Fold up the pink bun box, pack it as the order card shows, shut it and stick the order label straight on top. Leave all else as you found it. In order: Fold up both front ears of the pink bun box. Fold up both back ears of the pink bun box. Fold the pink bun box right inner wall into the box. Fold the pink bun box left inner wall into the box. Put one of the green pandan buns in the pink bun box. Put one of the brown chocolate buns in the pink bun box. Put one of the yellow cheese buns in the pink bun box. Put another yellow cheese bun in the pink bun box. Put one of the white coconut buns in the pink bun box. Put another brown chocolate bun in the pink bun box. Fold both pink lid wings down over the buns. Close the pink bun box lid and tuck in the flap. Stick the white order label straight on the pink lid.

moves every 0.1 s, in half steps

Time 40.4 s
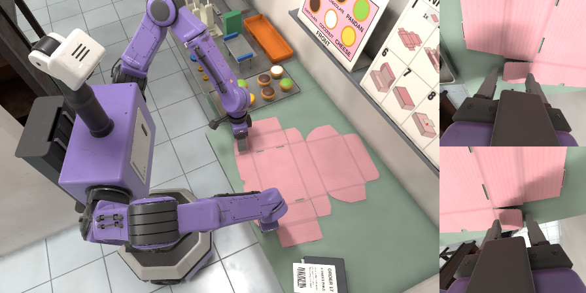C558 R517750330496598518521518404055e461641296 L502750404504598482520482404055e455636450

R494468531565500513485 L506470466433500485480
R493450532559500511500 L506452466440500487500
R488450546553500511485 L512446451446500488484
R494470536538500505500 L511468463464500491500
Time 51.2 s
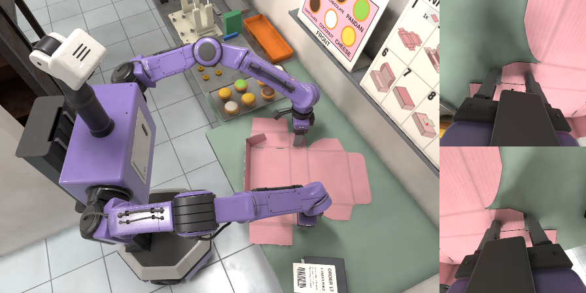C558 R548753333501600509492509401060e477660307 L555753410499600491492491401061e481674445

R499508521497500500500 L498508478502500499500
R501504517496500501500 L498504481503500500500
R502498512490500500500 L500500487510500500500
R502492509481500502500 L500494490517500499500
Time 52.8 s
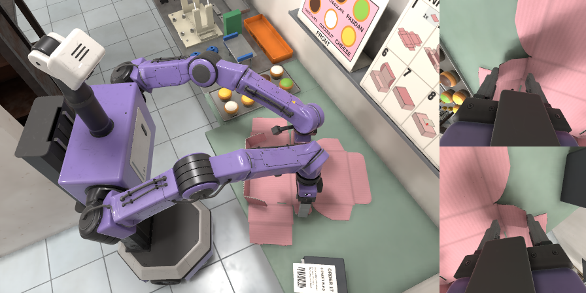C558 R549745338498596474492474404060e477662329 L554745404502597526492526404060e480672424

R508524450563500495500 L515522550435500507500
R512540461573498494500 L522536539425500507500
R511538491576500495500 L515534509423500507500
R508518516575500493495 L507518484426500504495
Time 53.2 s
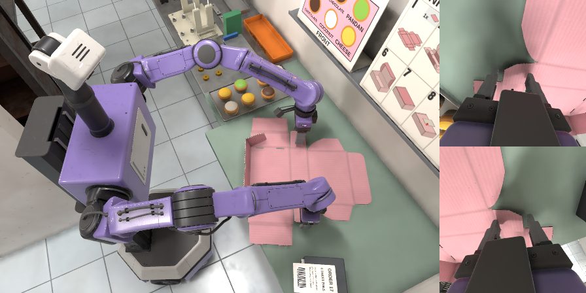C558 R550750333500600506493506400060e477659309 L556749410499600493491493401060e481674442

R506486529572500493500 L503486472430498503500
R503458532567500494485e486524395 L497460468433498503485
R502444534557500494500e486522413 L496446467441498504500
R506452545547500497486e491524442 L496454454451500504486
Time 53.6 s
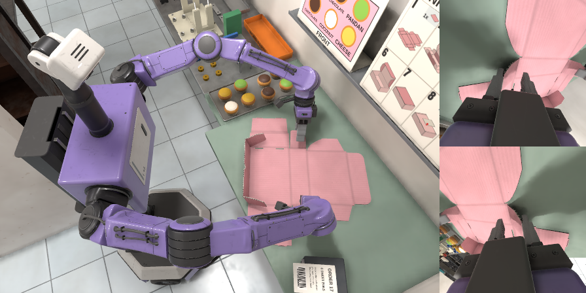C558 R550745338504589545493545411027e475663292 L556744405497589455493455411027e480678454

R506480536533500502500 L501480463469500507500
R503508526518500506494 L500508474484502508494
R499522506503496510500 L499524493499504511500
R498524488493494511480 L500528510508508509479
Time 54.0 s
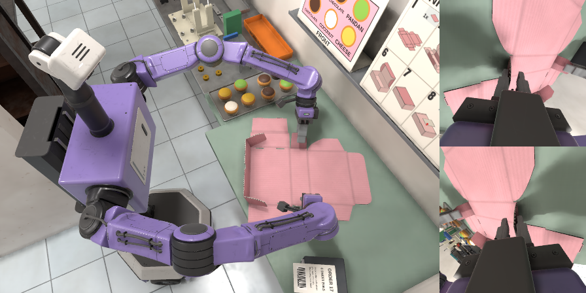C558 R551745341500585553493553415010e476667290 L556745402492585447494447415010e481681453

R500516484491494508500 L503518516
L501510504505506503500
L500510503
hold
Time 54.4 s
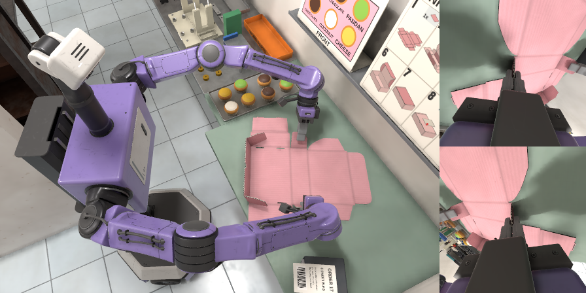C558 R551746339498587550493550414006e477668291 L556745403490586450493449414006e482684450

hold
R500506500
hold
R500506500
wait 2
R492500499502494483500 L491502502496506483500
R482494500504488463500 L483496504492510462500
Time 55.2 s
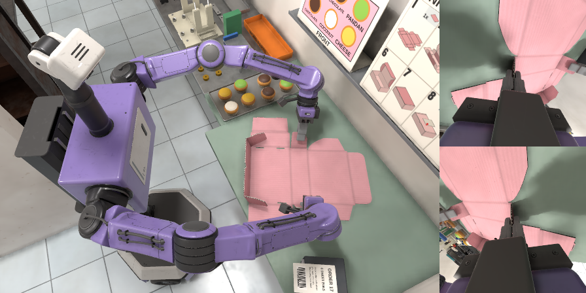C558 R551746339499586550494550414006e477668291 L556746403491586450493449414006e482683451

R463490496506472448500 L465492508486528449500e448448623
R449490495507452442500 L448492512484548443500
R443496490504428448500 L443496516486572449500
R447504486497410456500 L450504521496588457500
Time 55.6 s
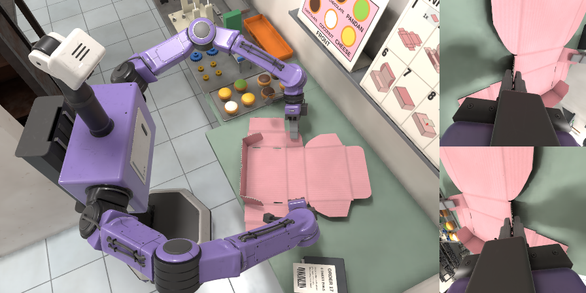C558 R545745338515583555523551417010e468662278 L550744405506582443464449422010e474676470

R458514477487402462500 L459514526507596461500
R467520470477400462500 L471522534517600460500
R480522460468402459500 L483526542527598454500
R484524456461404452500 L491526546532598448500
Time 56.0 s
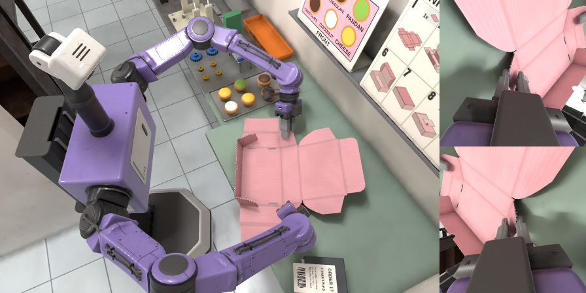C558 R540746335508584554568536436011e466666273 L545746409498583445423463447012e473679473

R496526470460410448500 L502524527531590441500e498504504
R510528468459418441500 L517528530529580435500e488506520
R517522473461426434500 L523524525525572427500
R519518479466434427500 L523520522522564423500
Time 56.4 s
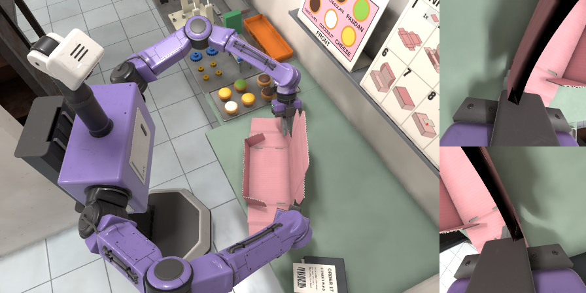C558 R539748332514589544596500471003e465666271 L545748412505589454401499487003e471680476

R520512483466440421500e469488471 L522516518519558417500
R518508488467448419500e467476478 L520512515518550415500
R514506491470458429500e474466493 L516510513519540425500
R509504492474468444500 L512508511517530439500
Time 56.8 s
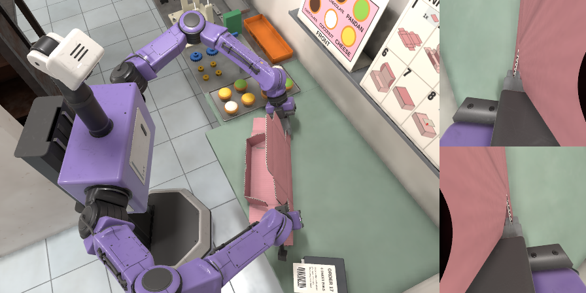C558 R542748332540583539590456502002e460664267 L548748412532583455411543517002e465681485

R508504494476478455500 L509506511516524453500
R499508498479478465500e497452534 L507506512517520460500
R497506497478480467500e488524473 L506504511517518460500
R498502494474480459500e478580430 L505502509519518453500e481506521
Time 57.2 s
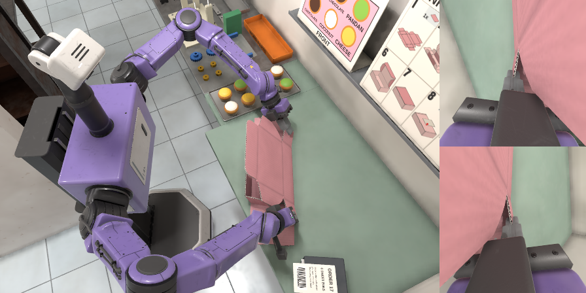C558 R542747332554576536576437518002e458657270 L548747412547576455428563530002e462681488

R499500493469480450500 L502500506522520445500e476514525
R502498490474482449500e473606426 L501498502521518447500
R502498490481488464500 L500498503516512463500
hold
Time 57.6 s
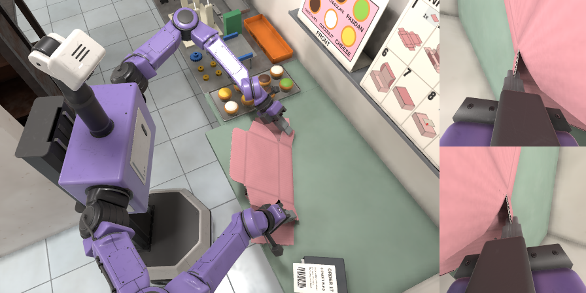C558 R541746333569565532556424534002e455674258 L548746411562565456451576543002e458683492

hold
R505504491496498495500 L505504509
hold
hold
hold
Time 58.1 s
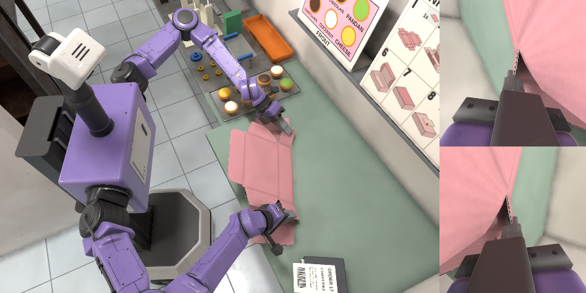C558 R541746333570564532553423536002e454675257 L548746411563564457453576544002e458684492

Re496516493 L505504509502498499500
Re493524488
R504504489499502498500e492534484 L505506509
R503510487514512514500e493524488 L505510512488488517500e502502499
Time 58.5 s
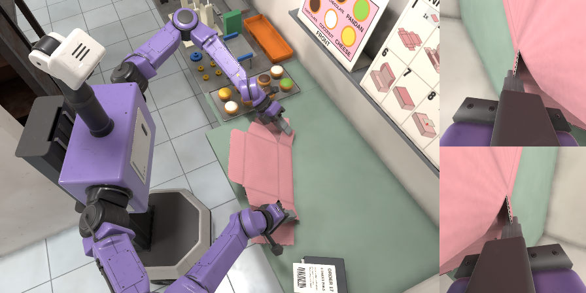C558 R541746333570564533553423536002e454677256 L548746411563564456453576544002e458684492

R500518484532524533500e496506495 L501518514473476540500e505494493
R497522484546536553500e502486506 L500522516463462562500e511494488
R496522485549544566500e507478512 L497524515460456574500e517494483
R491520489549548571500 L492522512464450579500e520496481
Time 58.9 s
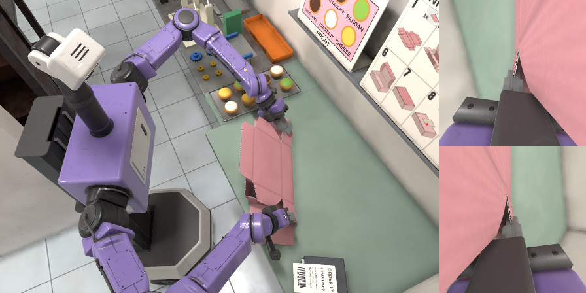C558 R541748332558573537576436507002e454676257 L547748412551573454425564519002e459683491

R488520492547554573500 L488520510467446579500e521490478
R483516496543560571500 L484516508471440578500e519488479
R479512499537566570500 L478512505474434576500e521480475
R477510503533574571500 L476512502480426576500
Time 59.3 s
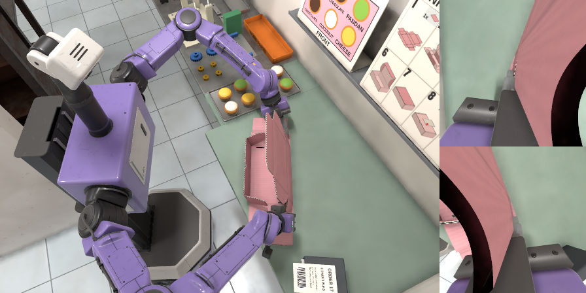C558 R538748332541582539590469470002e457673259 L544748412534583455406530484002e463680487

R479510509527578571500 L477512498484422575500
R483506514520582569500 L481508492492418572500
R487500519512586565500 L483502488499416568500
R486496527508594545500 L488500489504434551500
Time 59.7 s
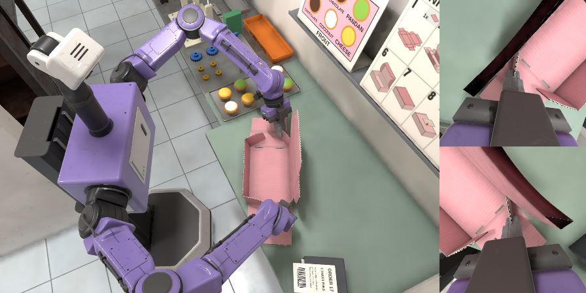C558 R534747335526591533573504432002e461667266 L540747410520590462416495445002e466673480

R488498536505602519500e513402591 L495502494504460533500
R489502543500608497500
R494504546498610481500
R500504547494610474500e483372753
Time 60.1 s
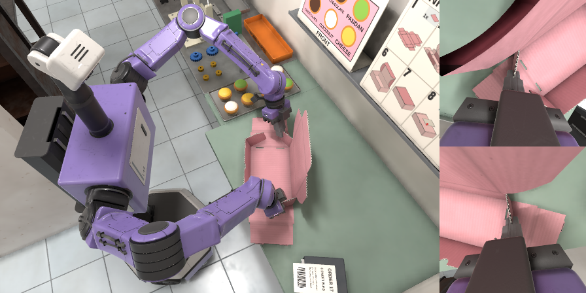C558 R532747342539591512524503403002e462648285 L540747409519592465424491436002e467670477

R507504543489608470500e474414773
R516504538481608471500e482468748
R525504536477608475500e498514712
R531504534473610480500e529556658
